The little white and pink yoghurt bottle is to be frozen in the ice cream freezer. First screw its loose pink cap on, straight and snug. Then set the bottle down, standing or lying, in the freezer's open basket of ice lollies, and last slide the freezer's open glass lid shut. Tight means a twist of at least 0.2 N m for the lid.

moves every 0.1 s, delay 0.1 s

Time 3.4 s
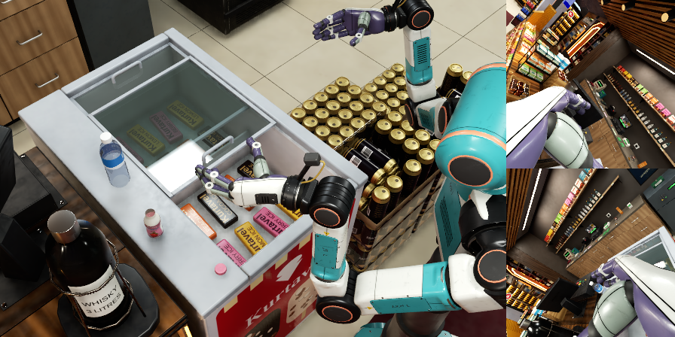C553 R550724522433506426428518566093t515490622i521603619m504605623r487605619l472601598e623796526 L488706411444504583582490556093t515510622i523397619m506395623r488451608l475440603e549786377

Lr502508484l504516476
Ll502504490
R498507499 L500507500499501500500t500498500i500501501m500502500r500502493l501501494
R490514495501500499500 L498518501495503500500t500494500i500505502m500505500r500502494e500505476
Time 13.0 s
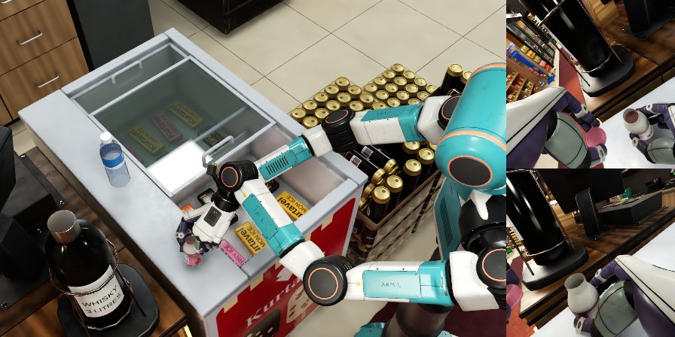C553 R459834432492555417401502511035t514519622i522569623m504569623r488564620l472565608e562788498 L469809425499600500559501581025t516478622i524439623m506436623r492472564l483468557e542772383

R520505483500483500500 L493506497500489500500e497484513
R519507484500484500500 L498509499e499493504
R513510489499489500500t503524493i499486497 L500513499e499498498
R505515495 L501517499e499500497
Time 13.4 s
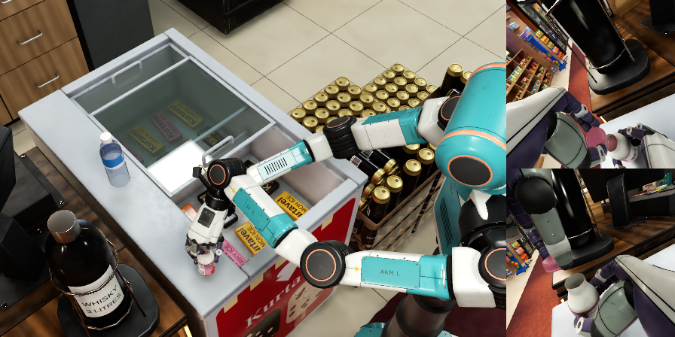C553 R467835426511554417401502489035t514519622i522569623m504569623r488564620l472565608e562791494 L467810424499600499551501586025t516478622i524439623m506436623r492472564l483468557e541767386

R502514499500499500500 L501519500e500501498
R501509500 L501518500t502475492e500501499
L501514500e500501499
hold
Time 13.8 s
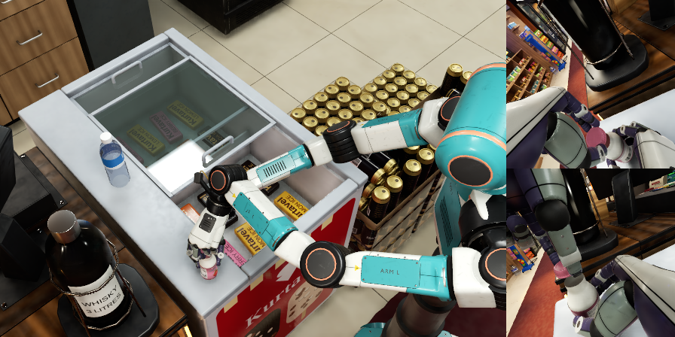C553 R467837425511554417401501488035t516519622i522570623m504569623r488563620l472565608e562792492 L467816424499600499551501586025t516478622i524439623m506436623r492472564l483468557e541768386

hold
hold
L500506500
L500509500t502470490i498514496m499515494
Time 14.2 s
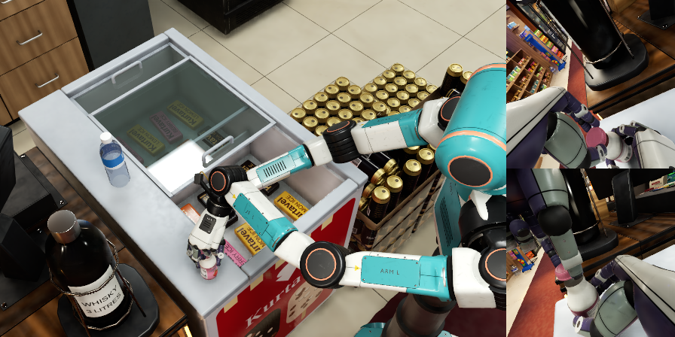C553 R467837425511554417401501487035t516519622i522570623m504569623r488563619l472565608e562792493 L467816424499600500551501586025t516478622i524439623m506436623r492472564l483468557e541768386

L500512500t502469488m499515493
L501513501i498515495e500498501
L501513501e499497500
L500510500e499498500
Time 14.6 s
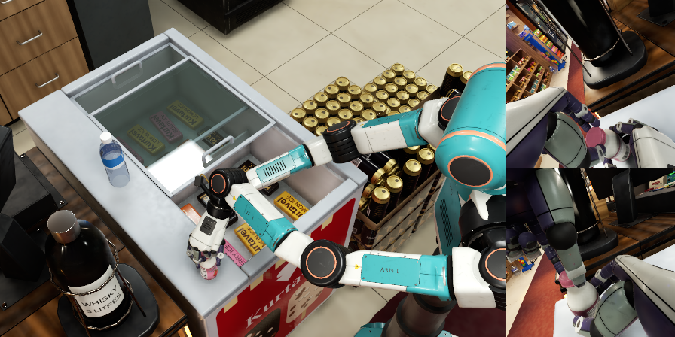C553 R467837425511554417401501487035t516519622i522570623m504569623r488563619l472565608e562792492 L467819424499600499551501586024t515477622i525439622m506436623r492472564l483468557e541767386

L500509500e499498500
hold
L500506500500502500500
L499506501500513500500e496499480
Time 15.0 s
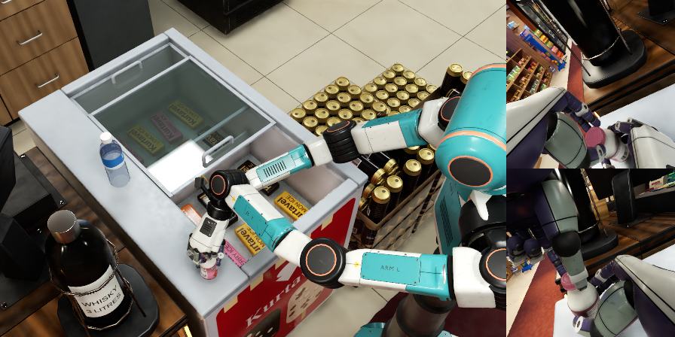C553 R467837425511554417401501488035t516519622i522570623m504569623r488563619l472565608e562792493 L467820424499600499552501585024t515477622i525439622m506436623r492472564l483468557e540767386

L499506501500526500500e492498463
L500506500501537500500e492501452
Rt500523494i499485496m501494498 L500506501501544500500t504469489m500516493e496502448
L501506502500547500500e499501451
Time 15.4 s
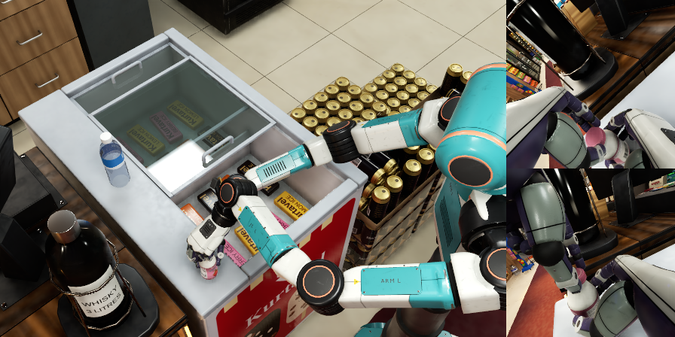C553 R467837425511554417401501488035t516519622i522570623m504569623r488563619l472565608e562792492 L468820425498600500588502548024t515477622i525440622m506436623r492472564l483468557e537767367

L501506502500547499500e503503456
L501506502501547499500e505502461
L501506502501547500500e504498468
L502506502501545500500e503495475
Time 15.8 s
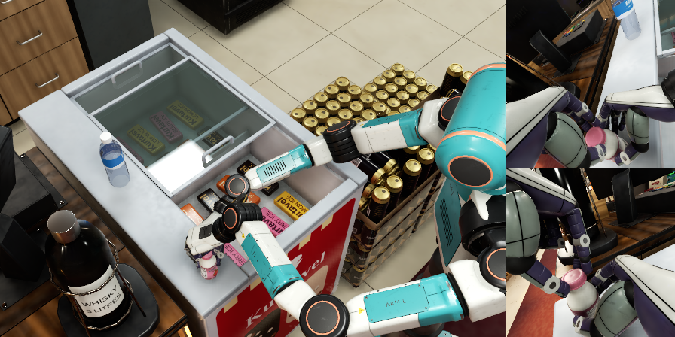C553 R467837425511554417401501488035t516519622i521569623m505568622r488563619l472565608e562792493 L469820426500600500597501478024t515477622i525440622m506436623r492472564l483468557e538766350

L502506502501542500500e501494484
R501507500 L501506501501540500500
L501506500501538500500
L500506499501536500500
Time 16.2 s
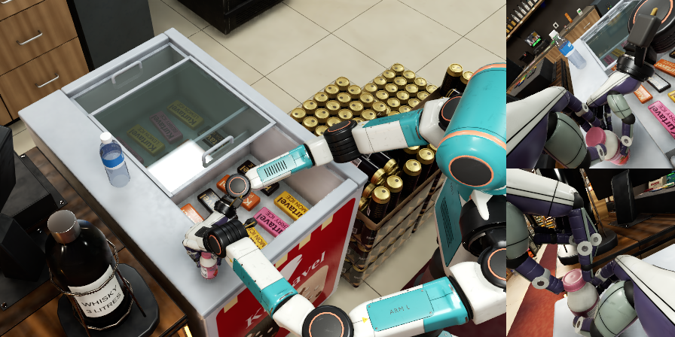C553 R467837425511554417401501488035t516519622i521569623m505568622r488563619l472565608e562792493 L471821426500600501566500425024t515477622i525440622m506436623r492472564l483468557e539764346

L501506499501536500500
L501506500501536500500
L501506500500535500500
L501506500500533500500
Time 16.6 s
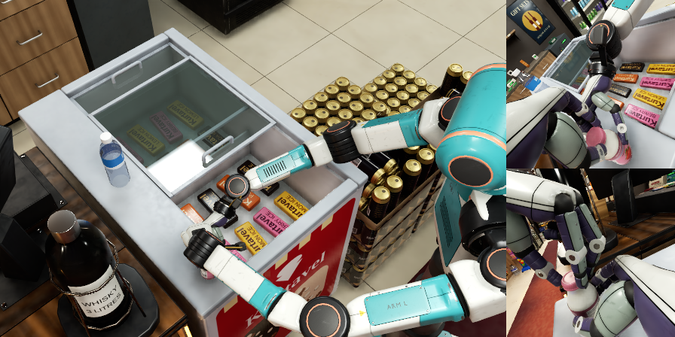C553 R467837425511554417401501488035t516519622i521569623m505569622r488563619l472565608e562792492 L471821425501600501518501402024t516477622i525440622m506436623r492472564l483468557e537765356

L502506501500525500500
L502506502500512500500
hold
hold
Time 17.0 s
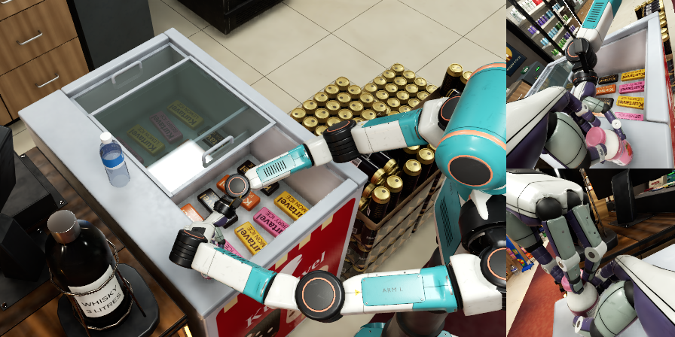C553 R467837425511554417401501488035t516519622i521569623m505569622r488563619l472565608e562792493 L472821425502600502495502400024t516477622i525440622m506436623r492472564l483468557e536763366

L500506500
Lt502484496i497508498m500508497r500500499
Rt499524494 Lt500501500i500501500m500501500r500500499
Li500499500m500499500r499500500
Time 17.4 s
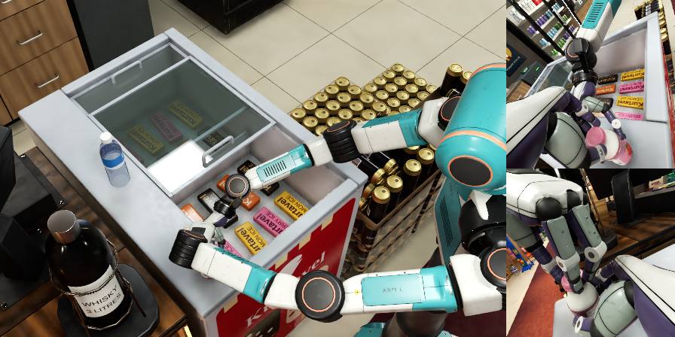C553 R467837425511554417401501488035t516519622i521569623m505569622r488563619l472565608e562792493 L472821425502600501495501400026t516478622i525439623m506436623r492472564l483468557e536763366

Lr499500500
Lt500499500i500499500m500499500r500500499
Lt500500499i500498500m500498500r500500501l500500501
Lt500503500i500494500m500494500
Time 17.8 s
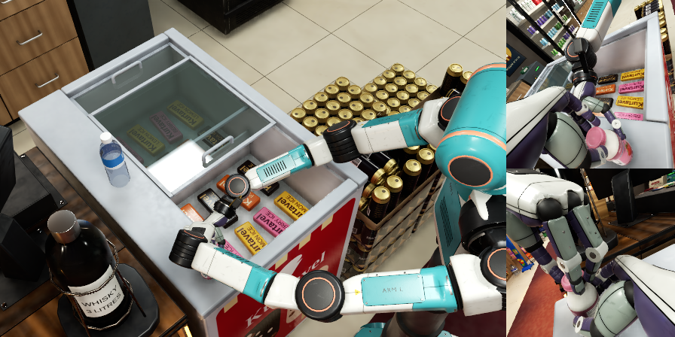C553 R467837425511554417401501488035t516519622i521569623m505569622r488563619l472565608e562792493 L472821425502600501495501400029t516480622i526437623m506434623r492472564l483468557e536763366

Lt499505500i499487500m500489500r500500505l500501505
Lt499507500i499486500m500489500r500498509l500500505
Lt499503500l500500507
Lt500499500r499498508l500499509
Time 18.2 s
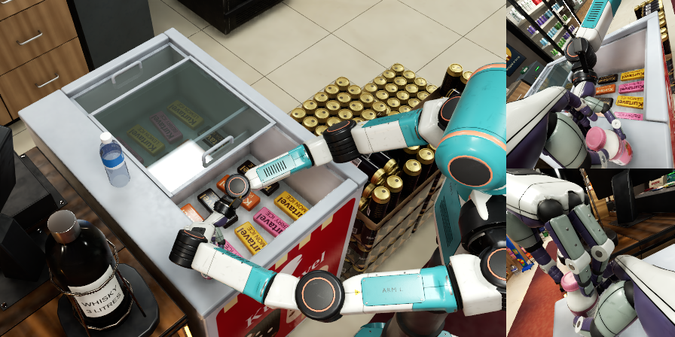C553 R467837425511554417401501488035t516519622i521569623m505569622r488563619l472565608e562792493 L472821425502600501495501400048t515486622i525423623m506423623r492470572l482469562e536763366

Lt500497500i499499500l500499508
L500505500500493501500
L500505500500480501500r500499501
L500506499500470500500l500499502e505505461
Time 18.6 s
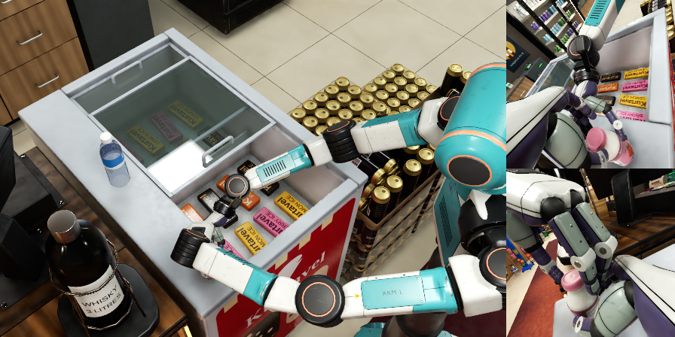C553 R467837425512554417401502487035t516519622i521569623m505569622r488563619l472565608e562792493 L471821425501600501510501401046t515483622i524422623m506422623r491469578l482468569e537765359

R501507500 L501506500500466500500
L500505502501465500500
L499506503501464500500
L499505501500464500500e502500491
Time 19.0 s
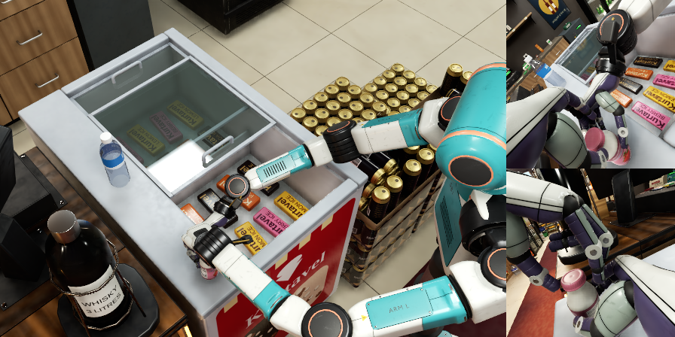C553 R468837425511554417401502487035t515519622i521569623m505569622r488563619l472565608e562792492 L471821426500600501559501420046t515483622i524422623m506422623r491468578l482468570e539764347

L499505501500464500500
L499506500501461500500
L498505499501458500500
L498505497500455500500
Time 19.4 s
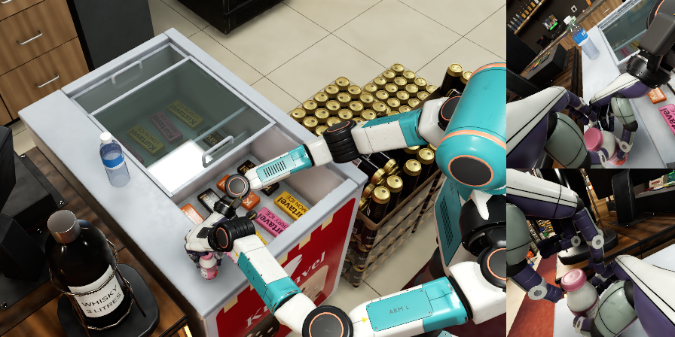C553 R467837425511554417401502488035t515519622i521569623m505569622r488563619l472565608e562792492 L470821427499600502594501466046t515483622i524422623m506422623r491468578l482468570e539767348

L498505498499453500500e497504529
L498505499499452500500e496502538
Rt500524493m500495499 L499505498499451500500e498502545
L500506498499451499500e501501551
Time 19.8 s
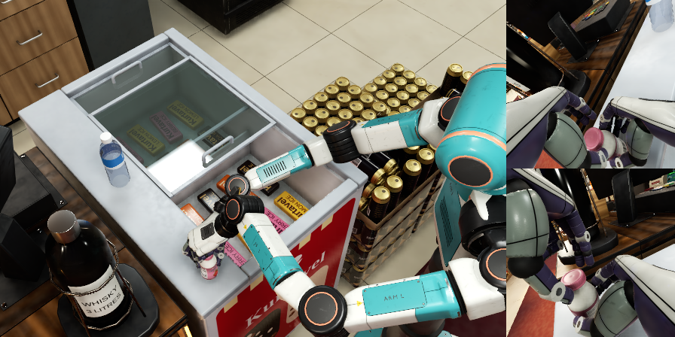C553 R467837425511554417401502488035t515519622i521569623m505569622r488563619l472565608e562792493 L468821426498600501593501538046t515483622i524422623m506422623r491468578l482468570e538768364

L501507498499452499500e502494556
L502507498499457499500e502485552
L502505498499464500500e503479547
L501504498499478500500e504485531
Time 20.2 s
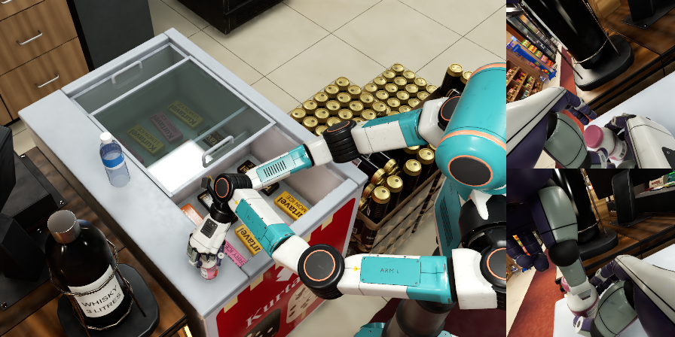C553 R467837425511554417401502488035t516519622i521569623m504569623r488563619l472565608e562792493 L468822424498600500551501586046t515483622i524422623m506422623r491468578l482468570e539763386

Le502494513
hold
L500505499500500500500
hold
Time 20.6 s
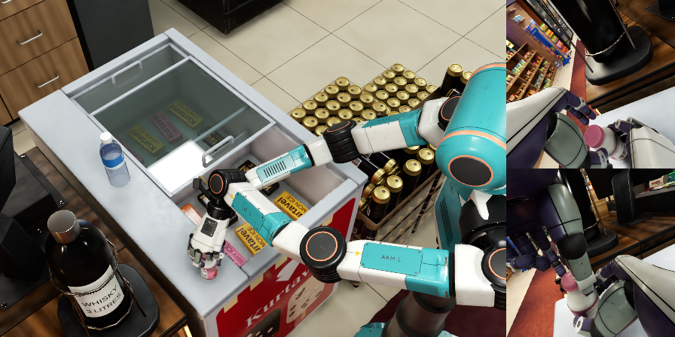C553 R468837425511554417401502488035t516519622i521569623m504569623r488563619l472565608e562792492 L468821424498600499545501589046t515483622i524422623m506422623r491468578l482468570e539762389

hold
L501505500
Li500501500m500501500
L501505500t500496500i500504500m500505500
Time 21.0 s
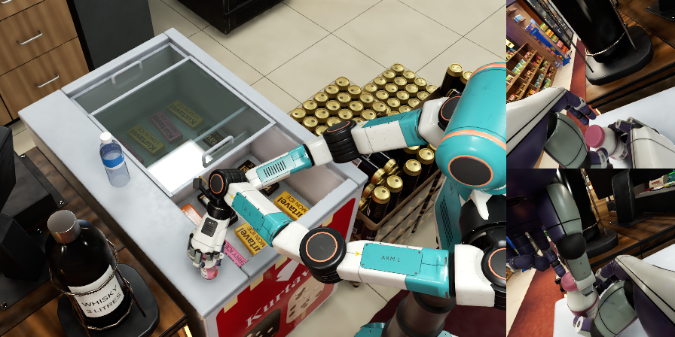C553 R468837425511554417401502488035t516519622i521569623m504569623r488563619l472565608e562792492 L468821424498600499545501589046t515483622i524422623m506422623r491468578l482468570e539762388

Li500505500
Lt500496500m500505500
Lt500496500i500504500m500505500
Lt500496500i500503500m500505500
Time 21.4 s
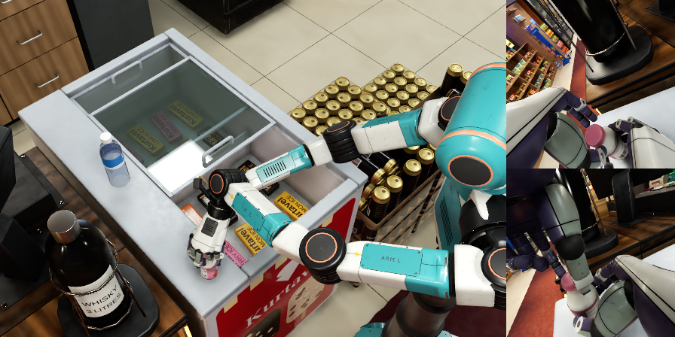C553 R467837425511554417401502488035t516519622i521569623m504569623r488563619l472565608e562792492 L468821424498600499545501589036t515479622i524428623m506428623r491468578l482468570e539762388

Lt500496500i500503500m500505500
Lt500496500i500503500m500505500
R500507501 L500505500t500501500i500503500m500505500
R500507500 L500505499i500503500m500500499
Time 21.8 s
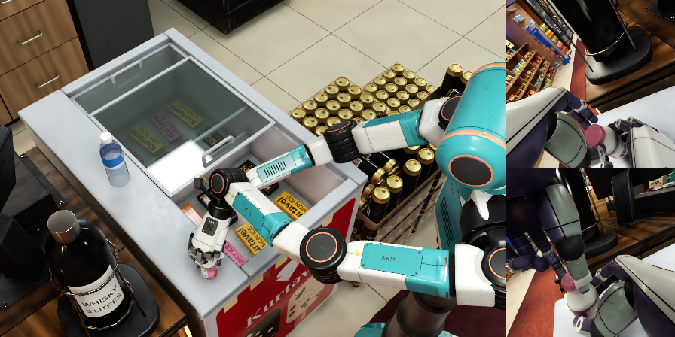C553 R468837425511554417401502488035t516519622i521570623m504569623r488563619l472565608e562792492 L468821424498600499545501589030t515477622i524431623m506432623r491468578l482468570e539762388

Li500503500m500500499
L499506500500509500500i500503500
R500507500 L499506501500521500500i500504500
L500505500500531500500t500488497i499503499m500504499r500501498l500500499
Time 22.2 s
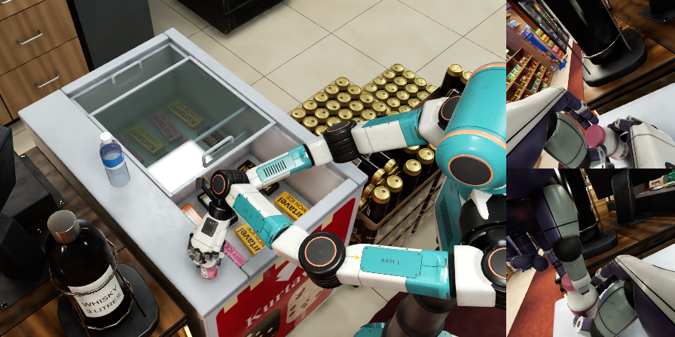C553 R467837425511554417401502488035t516519622i521569623m504569623r488563619l472565608e562792492 L468821424498600499558502581030t515479622i524434623m506432622r491468578l482468570e538763382

L501505501500538500500t502477493i499508498m499510497r500501496l501501496e493499452
L501506501501541500500e495496452
L501505501501542499500t501478493i499511497m499512496r500501496l502501496e498496455
L500504500500542499500t501476491i498514496m500513495r500501496l502500496e500496461
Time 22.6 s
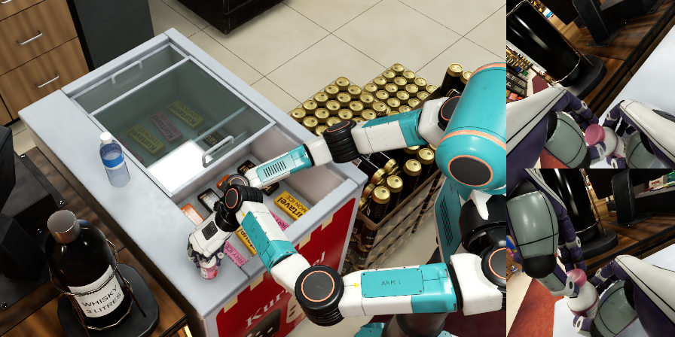C553 R467837425511554417401502488035t516519622i521569623m504569623r488563619l472565608e562792492 L469821425498600500595501533026t516474621i524434623m505433622r492469575l483469566e536762361

L500505500501541500500t501473490i498515496m500515494r500501496e501495465
L501505501501541500500t502469487i498516495m500516493r500501496l501501496
L501504501501541500500t502468486i497517495m500517493r500501496l500501496
L500504500501533500500i497517495r500501496
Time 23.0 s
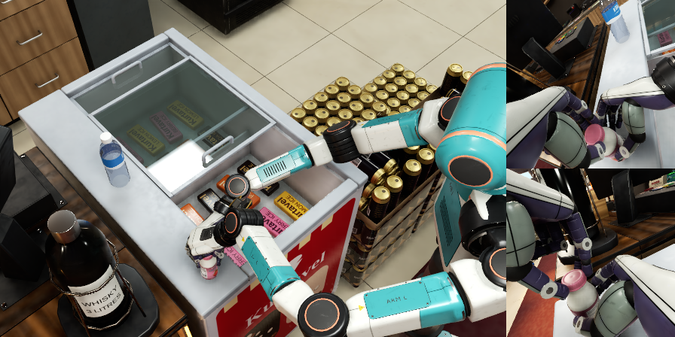C553 R468837425511554417401502488035t516519622i521569623m504569623r488563619l472565608e562792493 L470822425499600501595501470025t516474621i524435622m506433622r492471571l484469561e537760348

L499504500501523500500r500501496l500500497
L500504500501519499500t502474490i498514496m500514494r500501496l501500497
L500504500500518499500t501479493i498512497m500512495r500500496
L500504500500517500500r500500496
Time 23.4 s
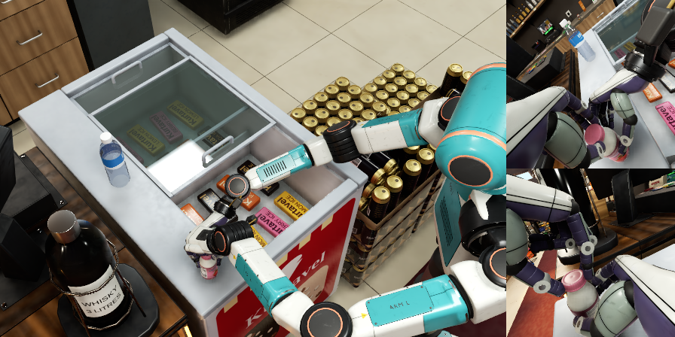C553 R467837425511554417401501488035t516519622i521569623m504569623r488563619l472565608e562792493 L471822425500600501581501441025t516474621i523434623m506433623r492472566l484470557e537759345

L501505500501517500500l500499500e499496499
L501505500500517500500e499498501
L500505500500517500500
L500505501500518500500
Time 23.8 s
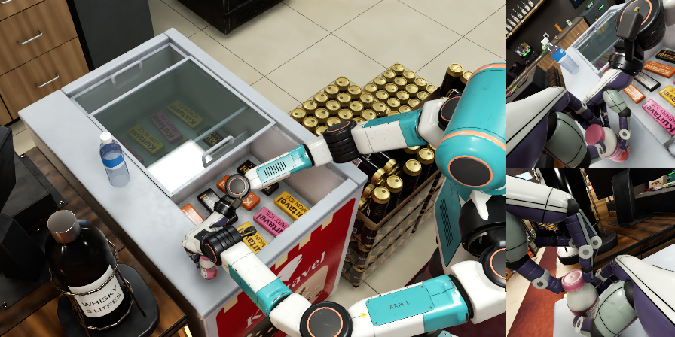C553 R467837425511554417401501488035t516519622i521569623m504569623r488563619l472565608e562792493 L471822425500600501562501422026t516475622i523434623m506433622r492472565l483469556e537759345

L501504500500518500500
L501504500500518500500t499476491m499513495r500500498
L501505500500518500500t499472489i499515496m499514494
L501504500500518500500t499469487i499517495m499516493
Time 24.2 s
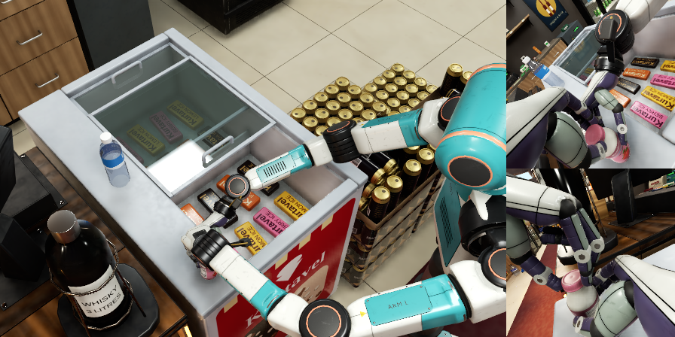C553 R467837425511554417401501488035t516519622i521569623m504569623r488563619l472565608e562792493 L471822425501600501539501408025t518474621i523434623m506434622r492472564l483469556e537762349

L501504500500518500500t499468487m500517493
L501504500500518500500
L501504500500518500500t497469487
L501504501500514500500
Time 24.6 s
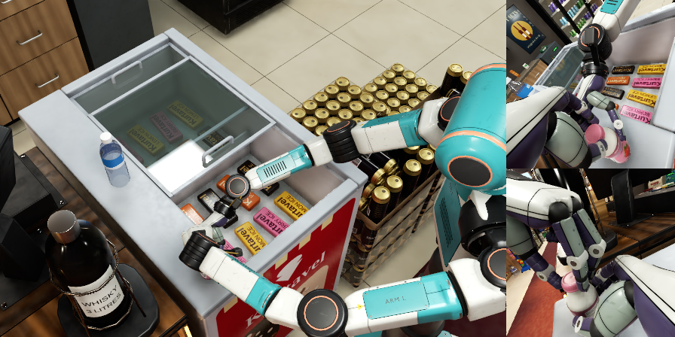C553 R467837425511554417401501488035t516519622i521569622m504568622r488562619l472565608e562792493 L471822424501600501513501401024t520473622i524435623m505434622r492472564l483469556e536763357

L501504501500509500500
L502504500500507501500t494469486
L502504500500507501500
R500501500500500500500 L500501500500498499500
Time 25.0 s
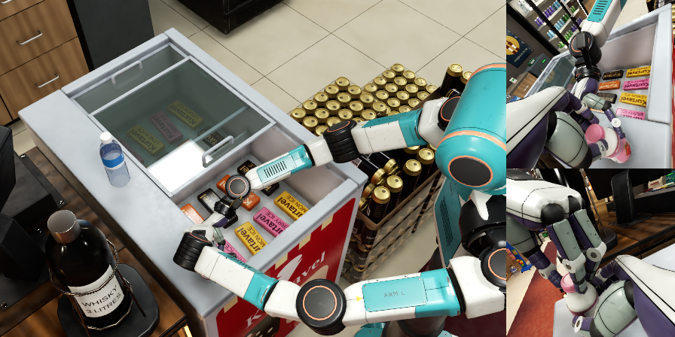C553 R468837425510554417401501488035t517518622i521569622m504568622r488562619l472565608e562792493 L472822424501600501502501400024t520473622i524435623m505434622r492472564l483469556e536763361

R499501501 L499501501
L500502500t493470486m500517492
Rt497525493i499486497m500496499r500501500 L501504500
hold
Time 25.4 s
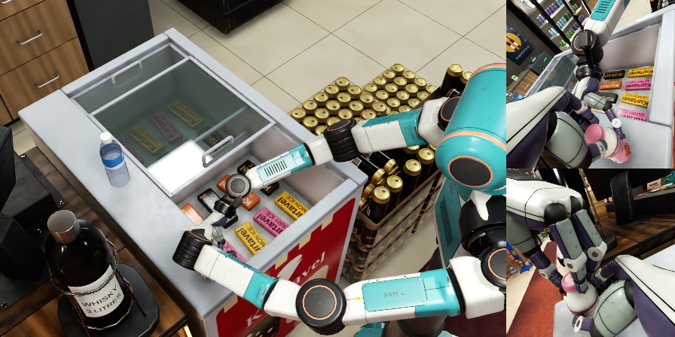C553 R467836425510554417401501489035t517519622i521569622m504568622r488562619l472565608e562792494 L471821424502600501507501400024t519473621i524435623m505434623r492472564l483469556e536762360

R501505500 Lt496483494i498509498m500510496r500500499
R501506499500498500500t498524493r500499500 L501504499t500498500i500501500m500501500r500500499l500500501
Rt499514497i500492499m500498500r500499500 L501499499t501500500i500499500m500499500r499500500l500500499
Rt500501500i500499500m500499500r500499500 L500488499t499500500r499500500l501500500
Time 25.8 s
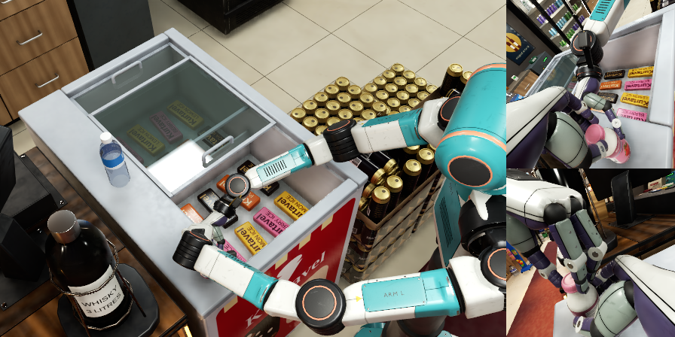C553 R467836425511554417401501488035t515519622i521569623m504569623r488563619l472565608e562792493 L471820424502600501507501400027t520476622i524434623m505433623r492472564l483469556e536762359

Rt501499500i500501500m500500499r500500499l500501500 L500475496501498501500t499500500i500499500m500499500r500500499l501500500
R501504500500499500500m500500499r500501500 L502468490502493503500t498502500i500497500m500497500r500500503l500501504
R501502499503499500500t501500500i500501500m500501500r500502500l500502500 L504472481504487505500t498505500i500492500m501493500r500499506l499500505e506487449
R500498498508498502500t501500500i500501500m500501500l500502500 L505483472506480506500t497508500i500489500m501490500l499500510e514491439
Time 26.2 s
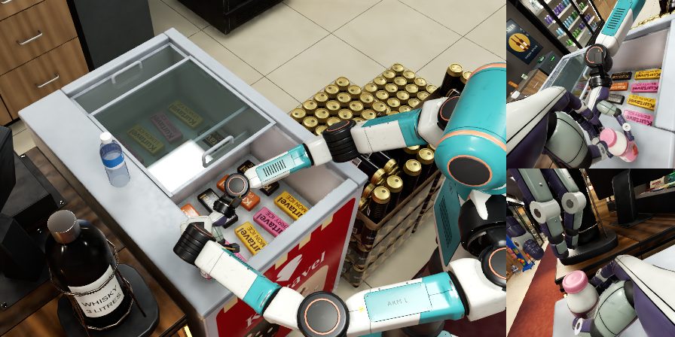C553 R467836425512556418401502487039t515516622i521571623m504570622r488564619l472566608e562791493 L472806420497600504517505402031t518476622i524431623m505430623r492472567l483469559e537757345

R500492498514496504500t501496499i500504500m500505500r500505500l500505500 L505493467507477507500t497510500i500488500m501489500r499498509l500500505e520499441
R501488498520494506500t501494499i500510500m500510500r500510500l500510499 L505497467508476508500t498509500i500491500m500491500l500499508e524498445
R501485497523493507500t500492499i500515500m500512500r500514500l500513499 L506496468508475508500r499498506l500499506e525497452
R501485497525493507500t499493500i500513500m500513500r500518500l500515498 L507496468508475508500r500499503l500498506
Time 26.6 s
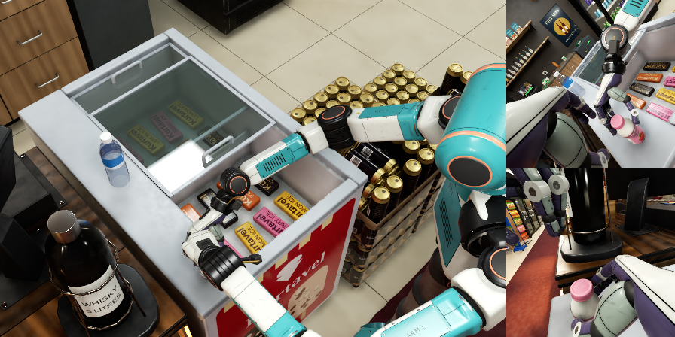C553 R467830425512577438402498478054t516511622i521580623m504579623r488573619l472576607e556779500 L473801406482598511551519416053t516487622i524419623m506418623r491470576l482469567e547755320

R501485496525493508500t499493500i500511499m500511500r500516500l501513497 L507497468508476508500l500499502
R502486496525493508500t499496500i500504499r500512500l500510497 L506497468508476508500l500499502
R502486496525493507500t500502500i500496500m500495500r500496500l500498501 L506497468508475508500
R503486496525493507500t500508500i500491500m500495500r500495500l500496501 L506497469507475508500
